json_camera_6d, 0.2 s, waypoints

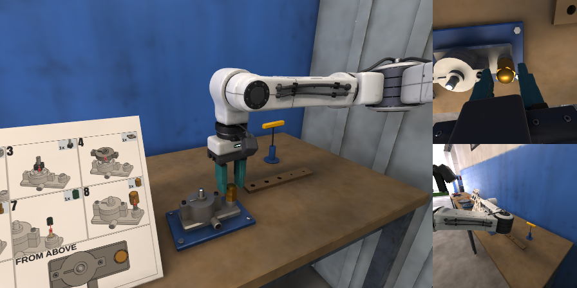R 34 95 506, 2 93 37, 87 -20 45, 38. Base. Camera 364, -2 -93 -37
{"arm": {"position": [0.034, 0.095, 0.506], "rotation": [-0.493, -0.316, 0.811, 0.870, -0.197, 0.452], "gripper": 0.038}, "base": [0.000, 0.000, 0.000]}

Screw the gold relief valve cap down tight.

{"arm": {"position": [0.034, 0.095, 0.505], "rotation": [-0.839, -0.190, 0.510, 0.544, -0.320, 0.776], "gripper": 0.038}, "base": [0.000, 0.000, 0.000]}
